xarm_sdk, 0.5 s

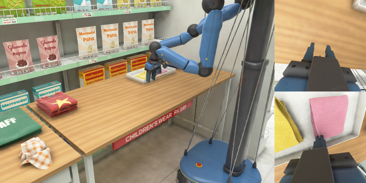R 616 -28 844, 1 -29 -96, -3 -96 29, 3. L 396 343 933, 21 -8 -98, -3 -100 7, 40. Base. Camera -518 1423 1454, 64 -66 -40, -72 -69 -1
right.set_servo_cartesian([616.0, -28.3, 844.3, 163.2, -0.9, -1.5])
right.set_gripper_position(23)
left.set_servo_cartesian([396.2, 343.5, 932.7, 175.9, -12.1, -1.0])
left.set_gripper_position(365)
base.move(0.0, 0.0, 0.0)

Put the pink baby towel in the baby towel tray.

right.set_servo_cartesian([617.3, -27.8, 843.7, 162.6, -4.0, -0.3])
right.set_gripper_position(158)
left.set_servo_cartesian([395.7, 343.3, 932.7, 175.9, -12.1, -1.0])
base.move(0.0, 0.2, 0.0)
